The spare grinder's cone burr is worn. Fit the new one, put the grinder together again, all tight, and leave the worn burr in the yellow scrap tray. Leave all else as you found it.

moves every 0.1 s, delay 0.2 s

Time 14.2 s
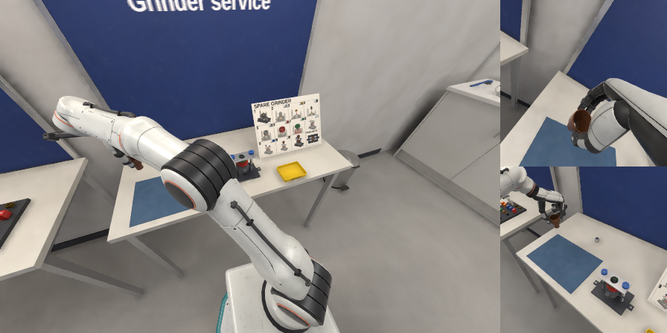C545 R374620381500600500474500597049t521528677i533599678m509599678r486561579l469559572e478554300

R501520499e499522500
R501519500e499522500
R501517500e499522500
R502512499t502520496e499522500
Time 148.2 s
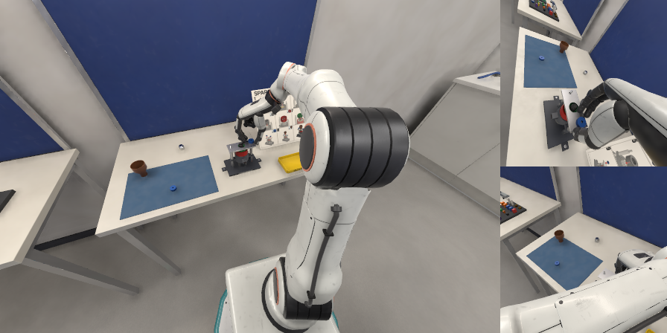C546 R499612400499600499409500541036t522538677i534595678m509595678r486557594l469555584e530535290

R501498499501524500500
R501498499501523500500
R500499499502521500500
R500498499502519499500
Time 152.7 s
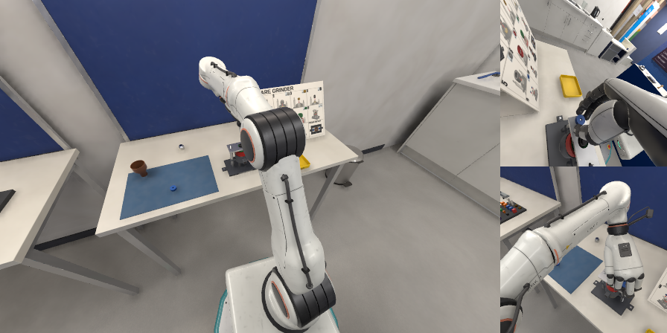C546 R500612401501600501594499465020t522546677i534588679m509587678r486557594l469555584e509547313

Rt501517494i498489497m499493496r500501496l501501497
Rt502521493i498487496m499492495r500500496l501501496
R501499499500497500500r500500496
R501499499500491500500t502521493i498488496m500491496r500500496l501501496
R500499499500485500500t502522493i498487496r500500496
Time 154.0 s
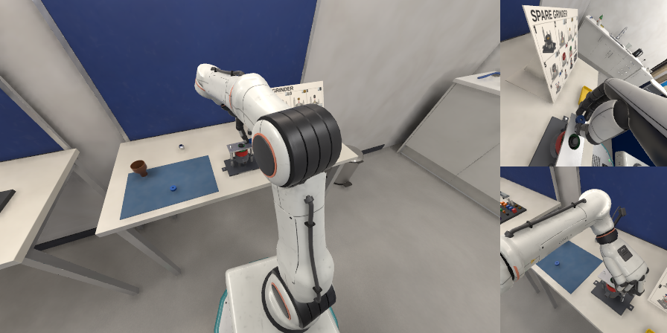C546 R500612401501600500596499527015t520549677i534586679m508584678r486558581l469559574e515537295

R500498499501474500500t505527490m500487494r500502499l500500499
R500499499501473501500
R500499500501473501500
R500498500501473501500
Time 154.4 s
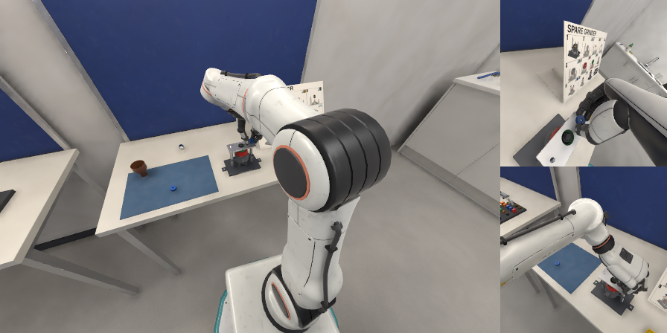C546 R500612401501600500581499558015t520549677i534585678m508584678r486560580l469559573e522534284

R499498500501473501500
R499498500501473501500
R499498500501474501500
R498499499501476501500
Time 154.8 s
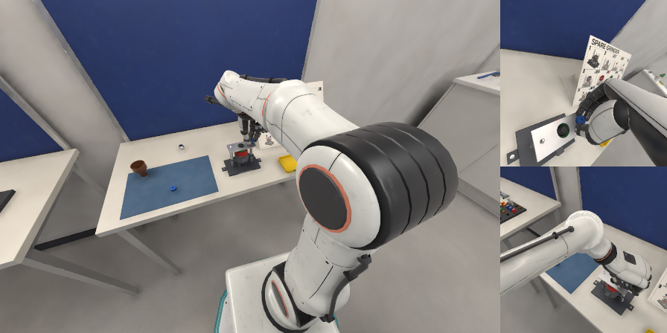C546 R500612400501600500547500588015t520549677i534585678m509584678r486561579l469559572e527532274

R498499500501477501500
R498499500500480501500
R498499499500481501500
R499499499501482501500t507528490i498486495
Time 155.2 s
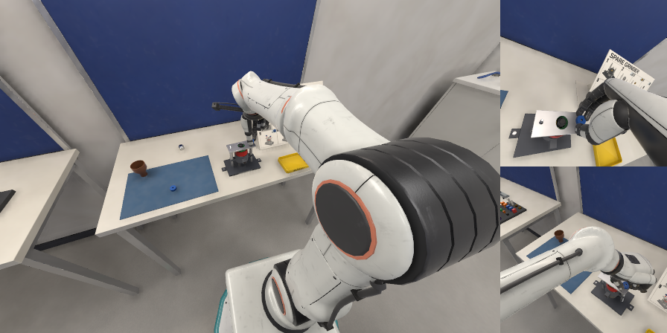C546 R500612400501600500511500599015t519548676i533585678m509584678r486561579l469559572e529532269

R499499500500483501500
R498499500500483501500
R498499500500484501500
R498499499500484502500
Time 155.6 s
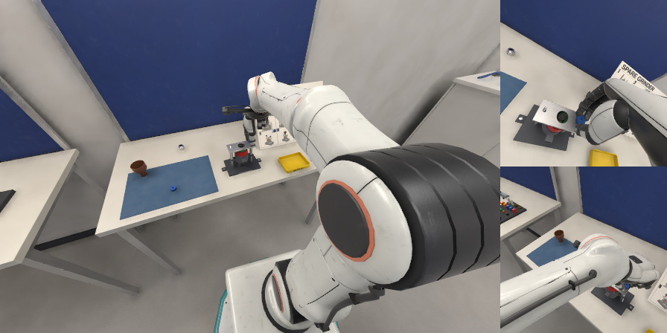C546 R500612400501600501483500599015t520548677i534584678m509584677r486561579l469559572e529532268

R498499499500483502500
R498499499500483501500
R497499499499482501500
R497499500499480501500
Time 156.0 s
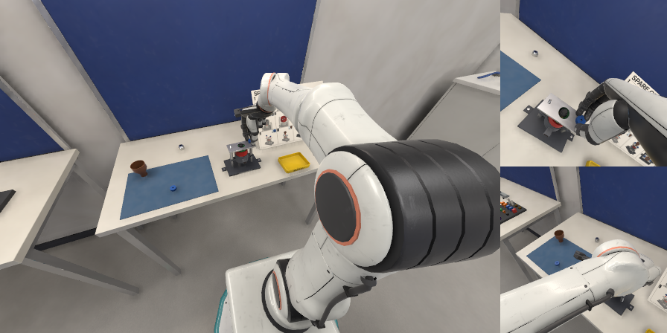C546 R500612400500600501460499591015t521548677i534584678m509584677r486561579l469559572e529532270

R497499499499479501500
R497499499499478501500
R497499499499476501500
R497499498499475502500
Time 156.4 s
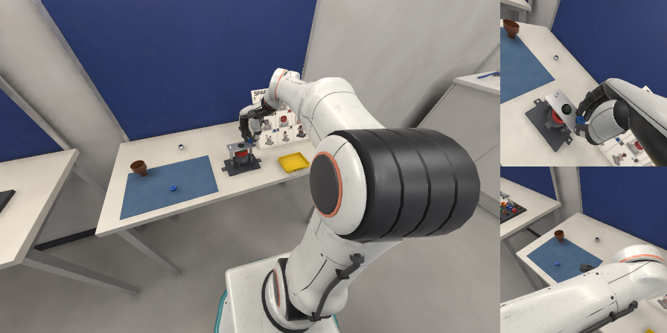C546 R500612400501600501435500576015t521548677i534584678m509583677r486561579l469559572e529532276

R497499498499474502500
R497499498498473501500
R497499498498473501500i497487496m499489496
R497499498498473501500
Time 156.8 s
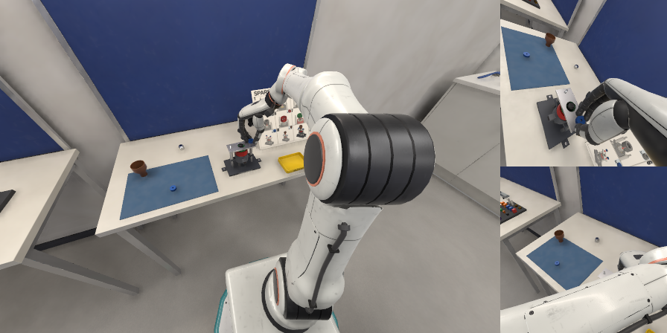C546 R500612400500600502414499552015t521547677i534584678m509583677r486561579l469559572e530534286

R497499498498473501500
R497500498498473500500
R497500498498473500500
R497499498498473500500
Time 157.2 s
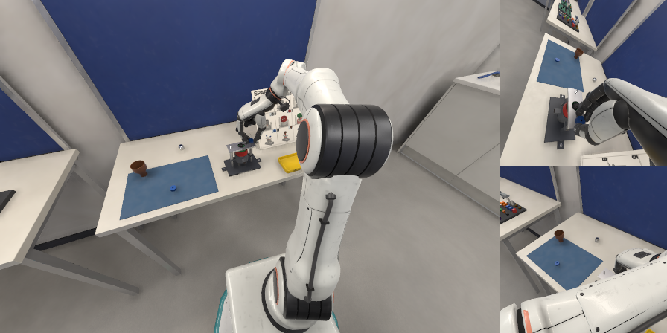C546 R500612400500600502401500514015t522547677i534584678m508582677r486561579l469559572e530538299

R498500497498473500500
R498500497498476500500t502530489m500492495
R498500497497482500500
R498500497497488500500
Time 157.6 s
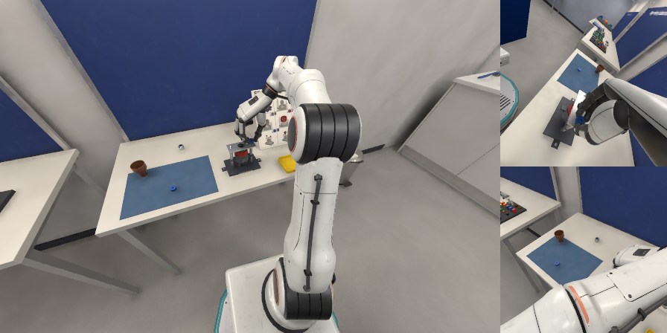C546 R500612400500600502405501468014t523547677i534584678m508582677r486561579l469559572e529543311

hold
hold
hold
Rt501515496i499494498m500495498
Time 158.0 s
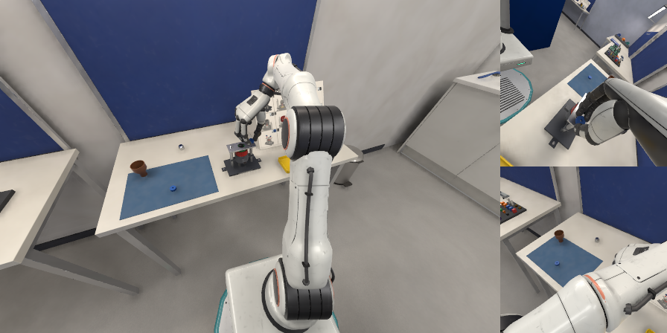C546 R499615401500600501413500450014t522547677i534584678m508582677r486561579l469559572e527550319

Rt501500500i500500501m500499500
Rt500499500i500501500m500501500
Rt500499500i500502500m500502500
R499500498t500500499i500503499m500503500
Rt501500499i500504500m500503500
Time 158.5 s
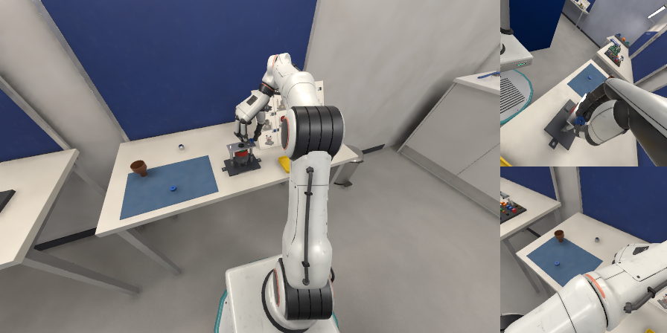C546 R500612400500600500413500451018t522544678i534584679m508582677r486561579l469559572e528547317

Rt500495499i500508500m500509500r500497504l501498505
Rt500494499i500508500m501509501r500496505l500498504
Rt500494499r500497509l501497508
Rt500499500m501503501r500499507l501499504
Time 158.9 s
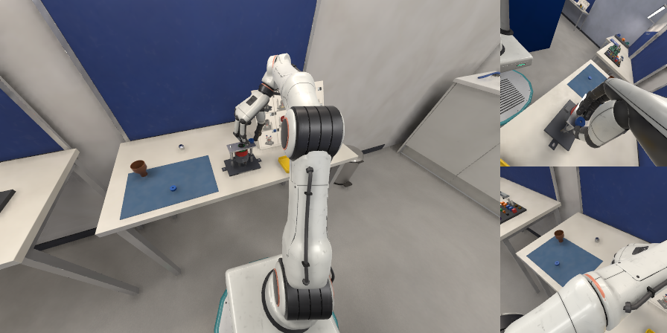C546 R500612400500600499413500451026t522541677i534589678m508588677r486560581l469559573e528547318

Rr500500506
R500499499m500501500r500500503l501500502
R500498499500503500500r500500503
R500498499500508500500t500501500r500500503l500500502
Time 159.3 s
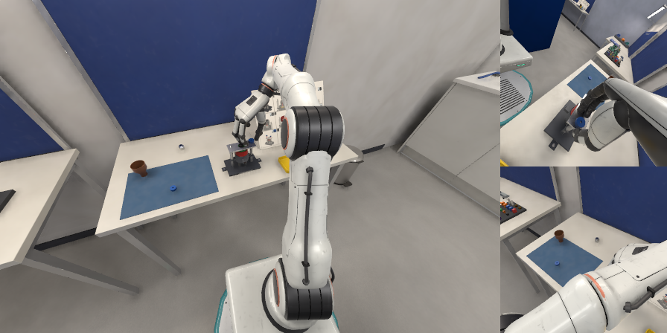C546 R500612400500600499413499451037t521536676i534595678m509594678r486557589l469556580e528547318

R501499499501515500500l500500503
R501499499501522500500
R501498499501526500500
R501498499501527501500
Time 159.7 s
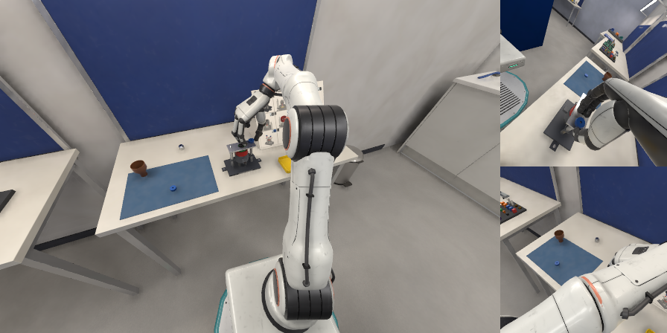C546 R500612400500600499408500462036t522538676i534595678m509595678r486557594l469556582e529545315

R501498499502527501500
R502498499502527500500
R501498499502527500500
R501498499502527500500
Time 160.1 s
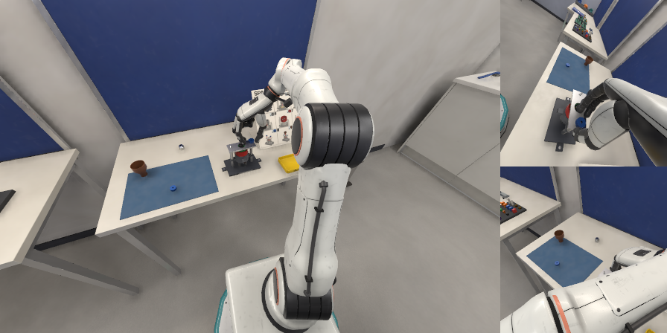C546 R499612400500600498400500501036t522538676i534595678m509595678r486557594l470556584e530539303

R501498499502527500500
R501498498502527500500
R501499498502527500500
R500499499502526500500
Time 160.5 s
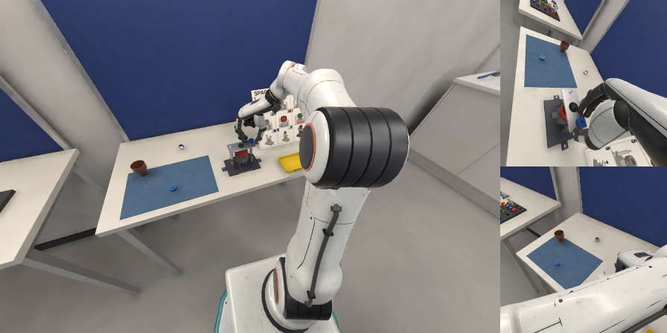C546 R500612400500600499408500540036t522538676i534595678m509595678r486557594l470556584e530535290

R500499499501524500500
R501498499501522500500
R501498499502521500500
R500499499502520499500
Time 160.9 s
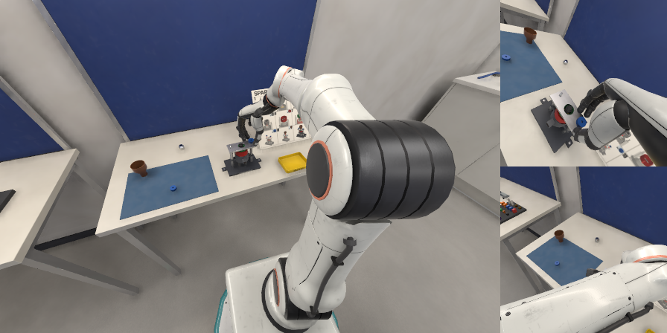C546 R499612400499600499430500572036t522538676i534595678m509595678r486557594l470556584e529533279

R500499499501519499500
R500499499501518499500
R500498499501517499500
R500499499500516499500
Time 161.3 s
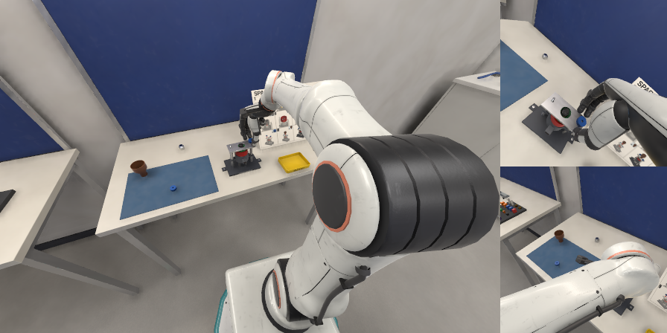C546 R499612400499600500455500589036t522538676i534595678m509595678r486557594l470556584e529532271

R500499500500516499500
R500499500501516500500
R500499500501517500500
R501500499500517499500
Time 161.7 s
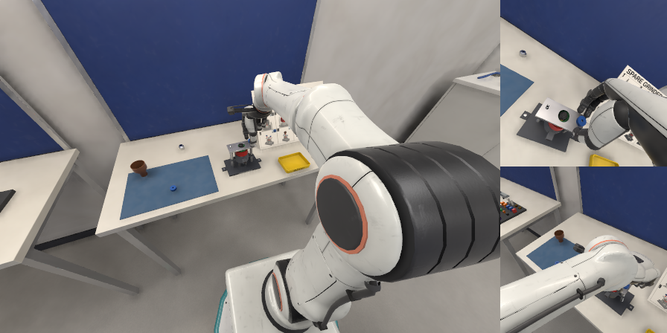C546 R499612400499600500480500598036t522538676i534595678m509595678r486557594l470556584e529532268

R501500499500518499500
R500499500500520499500
R500499500500522499500
R500500500500523499500
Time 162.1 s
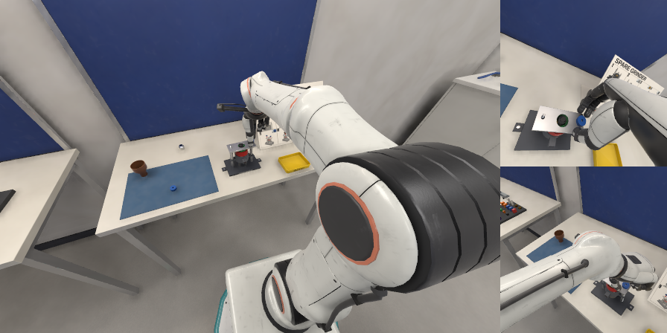C546 R499612400499600501506499600036t522538676i534595678m509595678r486557594l470556584e530532268

R500500500500525499500
R500500499499526499500
R500500499499527499500
R500500500499527499500
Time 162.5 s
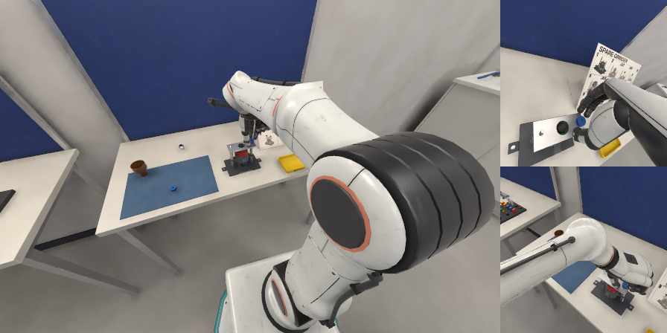C546 R499612401499600502540499591036t522538676i534595678m509595678r486557594l470556584e528532272

R500500500499527499500
R500501500499527499500
R500501499499527500500
R501501499499527500500
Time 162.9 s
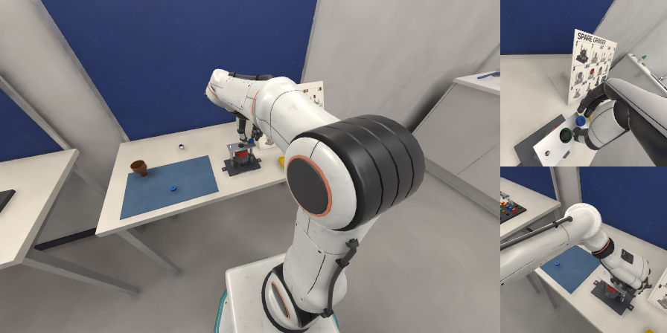C546 R499611401500600502570499572036t522538676i534595678m509595678r486557594l470556584e523533281

R501500499498527500500
R500501499498526500500
R500501499498526500500
R500501499498526500500
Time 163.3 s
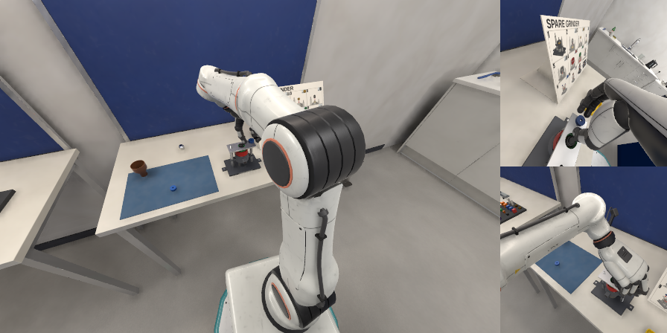C546 R500611401500600502593499537036t522538676i534595678m509595678r486557594l470556584e517536292

R500500499499527500500
R500500499499527500500
R500501499498524500500
R501501499498519501500
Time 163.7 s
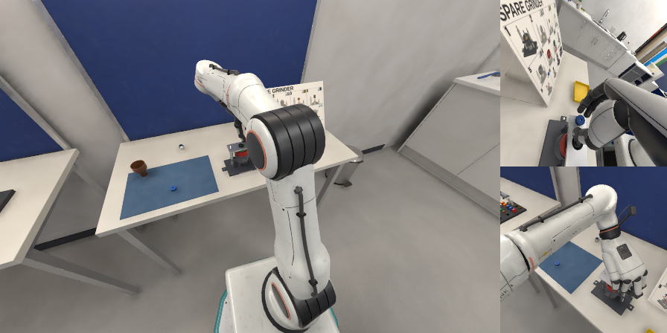C546 R500611401501600502600499498036t522538676i534595678m509595678r486557594l470556584e512542304

R501501499499511501500
hold
hold
hold
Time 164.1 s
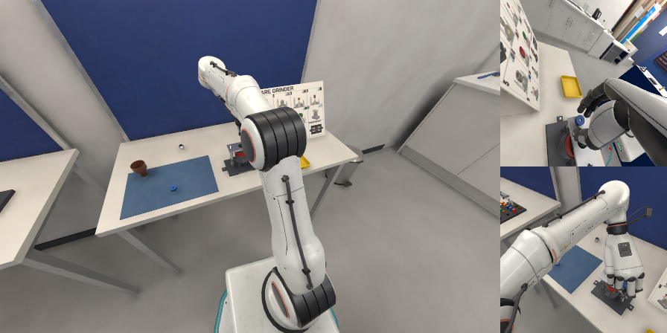C546 R499614402501600501594499466036t522538676i534595678m509595678r486557594l470556584e508550313

Rt500502500i500497500m500497500
Rt500504500i500495500m500495500
Rt500504500i500495500m500495500
Rt500504500i500495500m500495500
Rt499504500i500495500m500495500
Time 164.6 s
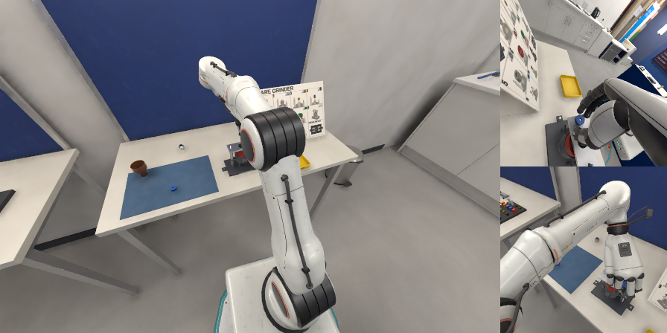C546 R500612400501600500594499465031t522540676i534592678m509592678r486557594l470556584e509547312

Ri500498500m500495500
Rt500504500i500501500m500495500
Rt500504500i500501500m500495500
Rt500504500m500500499
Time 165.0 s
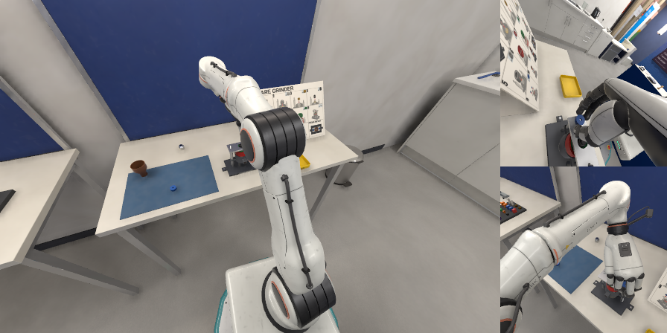C546 R500612400501600500594499465021t521545676i534588678m509586678r486557594l470556584e509547312

Rt500504499i499496499m500497498r500500499
Rt501514495i499491497m499492496r500500496l501500498
Rt502522492i498487496m499487495l501501496
Rt502517494i499490497m499490496r500500496
R501499499500495500500t502516495r500500496l501501496
R501499499500488500500r500500496l501501497
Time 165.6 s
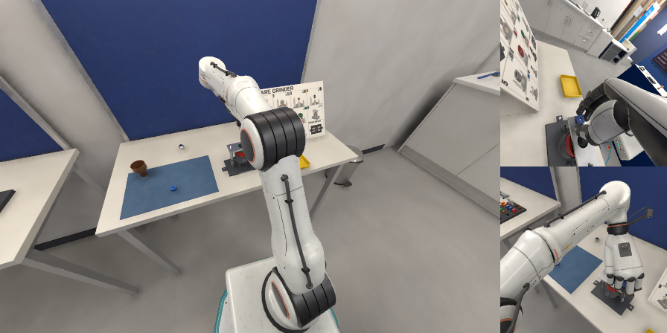C546 R500612400501600500594499465016t521549676i534588678m509584677r486557591l470556583e509547313

R501499499500481500500m500492497r500501496l500501497
R501499500500476500500t502518494i498490497r500501496l500500497
R501499500501474500500t502520493i498489497m500491496r500501496l500501497
R501499500501473500500t502523492i497488496m500489495r500501496l500501497
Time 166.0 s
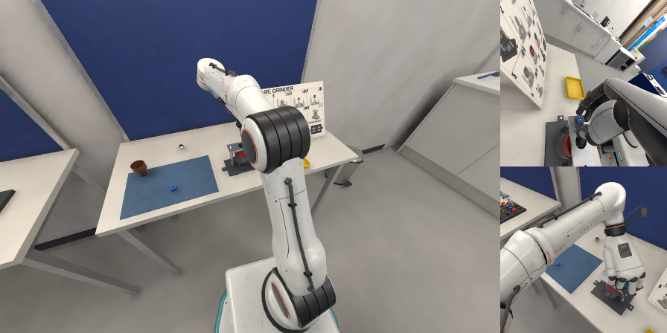C546 R500612400501600500598499481015t522549676i534587678m508582677r486557586l470558577e510544308

R501499500501473500500t502524492i497487496m500488495l500501497
R501499501501473501500r499502498
R500499501501474501500r499502498
R500499501501473500500
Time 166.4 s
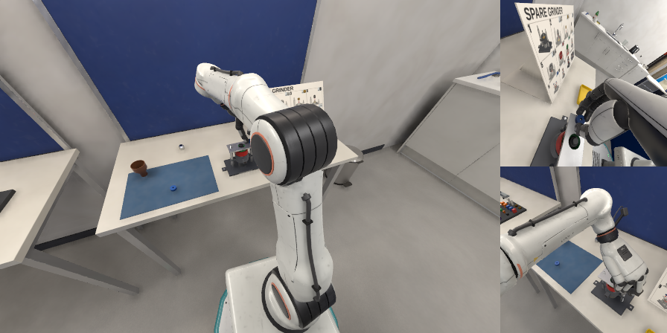C546 R500612400501600500598499522014t521549676i534587678m508582677r486559581l469559574e515538297

R500499500501473500500
R500499500501473501500
R499499501501473501500
R499499501501473501500
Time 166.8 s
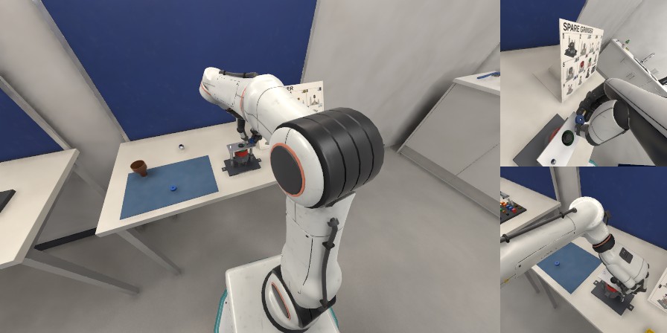C546 R500612400501600500581499558014t521549676i533587678m508582677r486560580l469559572e521534285

R499499501501474501500
R499499501501473501500
R498499501501473501500
R497499501501475501500
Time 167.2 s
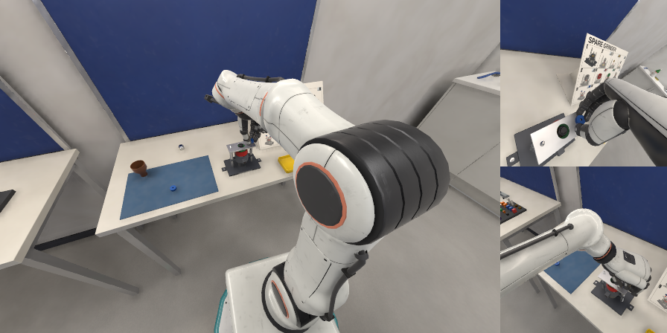C546 R500612400501600500556500583014t520549676i533586678m508582677r486560580l469559572e526532275

R498499500501477501500
R498499500501478501500
R497499500500480501500
R497499500500482501500t505525491i498489496r500501499
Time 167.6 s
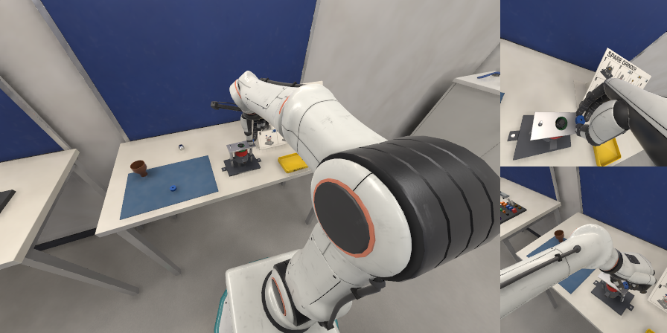C546 R500612400501600500520500598014t519548676i533586678m508582678r486560580l469559572e529532269

R497499500500483502500
R497499500500483502500
R497499500500484501500
R497499499500484501500
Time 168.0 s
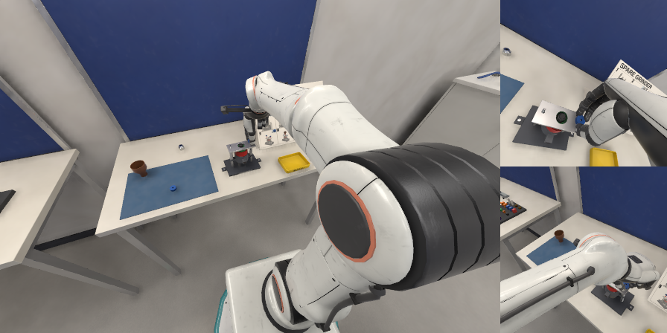C546 R500612400501600501487499599014t520548676i533586677m508582678r486561579l469559572e529532268

R497499499499483501500
R496499499499482501500
R496499499499482502500
R497499499499481502500
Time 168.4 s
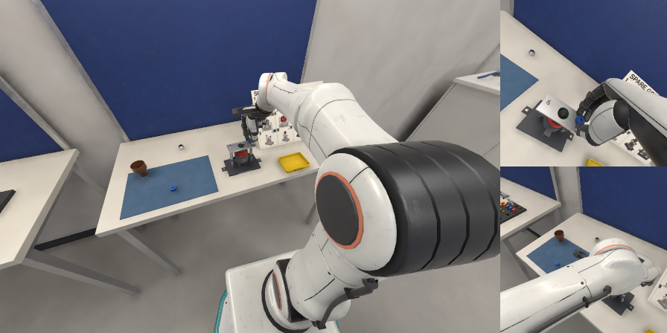C546 R500612400501600501466499594014t520548676i533586677m508582677r486561579l469559572e529532270

R497499498499480502500
R496499498499479501500
R496499498499477501500
R497499498499476501500
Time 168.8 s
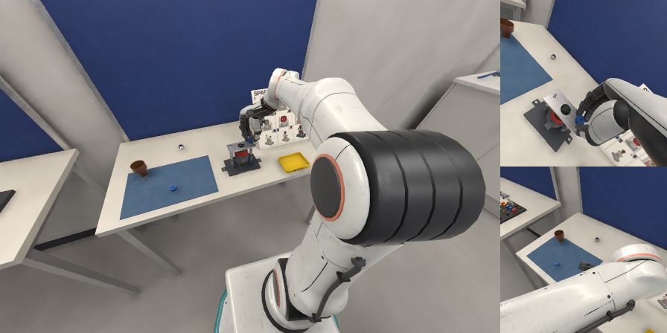C546 R500612400501600501438499579014t521548676i533586677m508582677r486561579l469559572e529532275

R497500498498474502500
R497500497498473501500
R497499497498473501500
R497500497498473501500
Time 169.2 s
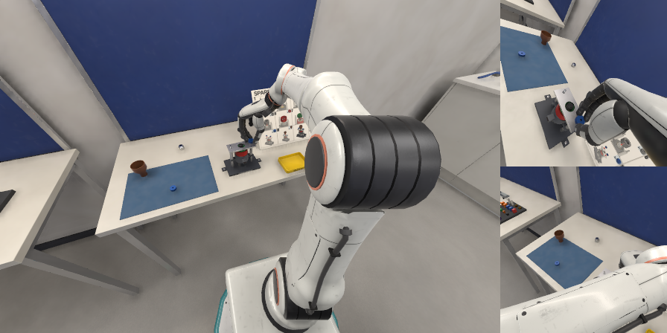C546 R500612400501600502414500551014t521548676i533585677m508581677r486561579l469559572e530534285

R497500497497473501500
R497500497497473501500
R497500498498473501500
R498500498498473501500
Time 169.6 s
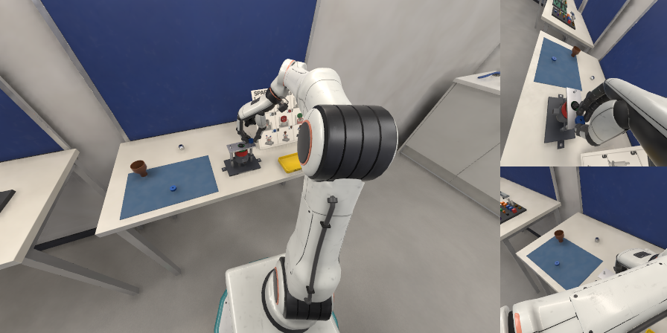C546 R500612400501600502401500513014t521548676i533586677m508581677r486561579l469559572e530537297

R498500497497473500500t504526491m500491496
R498500497497474500500
R498500497497479500500
R498500497498485500500
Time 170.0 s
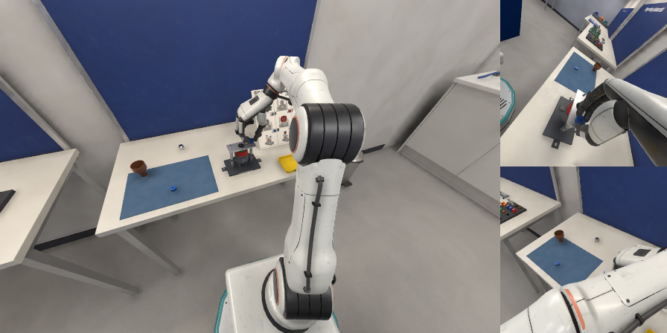C546 R500612400500600502404500473014t521548676i533586677m509581677r486561579l469559572e530543310

R498500497498492500500
hold
hold
R498499497498500500500
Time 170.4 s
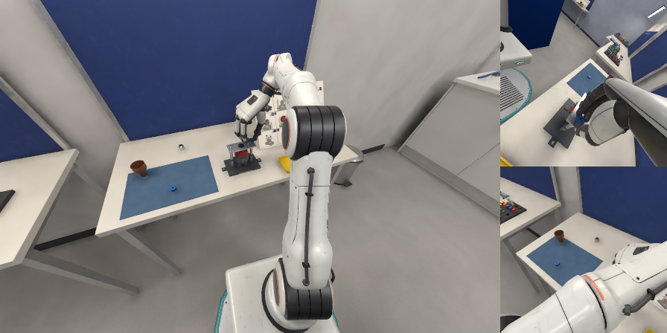C546 R499615402500600501413500451014t521548676i533586677m509581677r486561579l469559572e528550318

hold
hold
R499498497
R499497497
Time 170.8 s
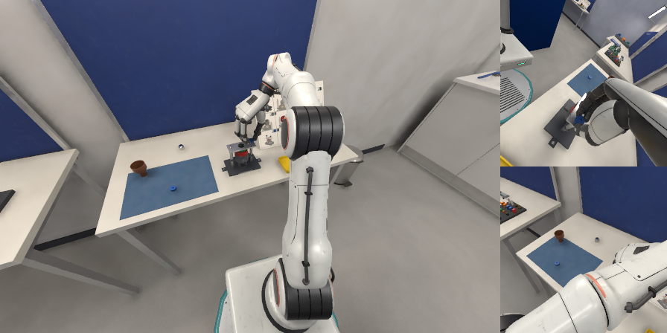C546 R499615402500600500413500450014t522548676i533586677m509581677r486561579l469559572e527551319

R499496496
Rt502527490i498490497
R499497497
R499497497
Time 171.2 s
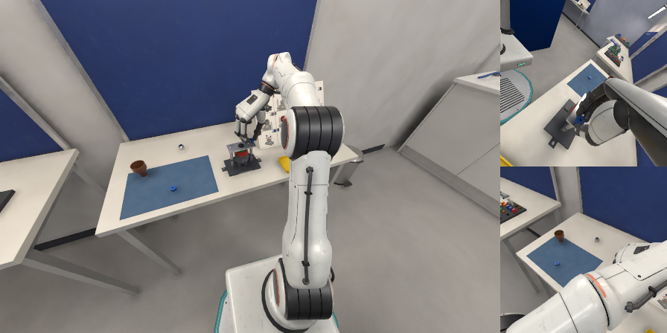C546 R499614402500600500413500450014t522548676i533586677m509581677r486561579l469559572e527551319

hold
hold
R498497497
R498496496
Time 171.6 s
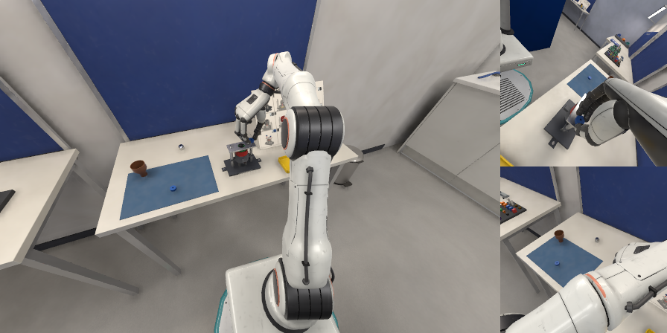C546 R499614402500600500413500450014t521548676i533586678m509581677r486561579l469559572e527551319

R497494496
R497492496
R497491496
R497491496
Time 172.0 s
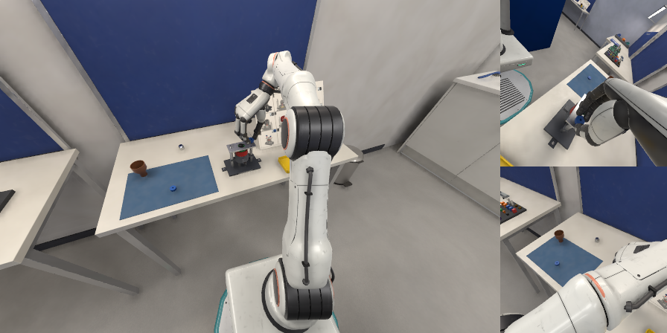C546 R499613402500600500413500450014t521548676i533586678m509581677r486561579l469559572e527550319

R499493498t502521493m499491496
R500493499t501516495i499491497m500493497l500501500
R501494499
R501494499
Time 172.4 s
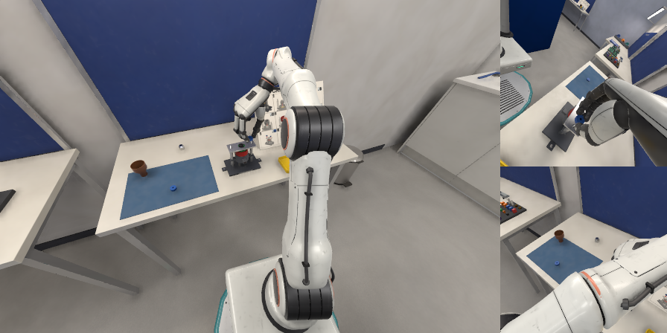C546 R499607400500600500413500451014t522550675i534587678m509582678r486561579l469559572e528547317

R500496499
R500497499
hold
hold
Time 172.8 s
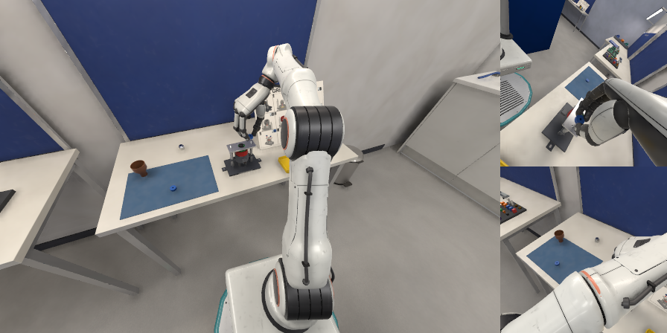C546 R499605400500600499413499451014t521549676i535587678m509582678r486561579l469560572e528547318

hold
R500494499500503500500
R499488498500507500500
R496486496501511500500
R490489493501513500500t501518494i498490497
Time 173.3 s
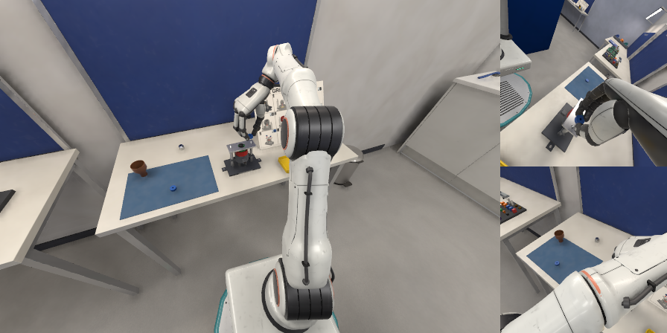C546 R499604400500600499412499452014t521549676i535587678m509582678r486561579l469560572e528547317

R482493489500516500500t502521493i497489497m499491496
R475497485500518500500t502523492i497488496m499490495
R471499483501518501500t502524491i497487496
R470500481502518501500
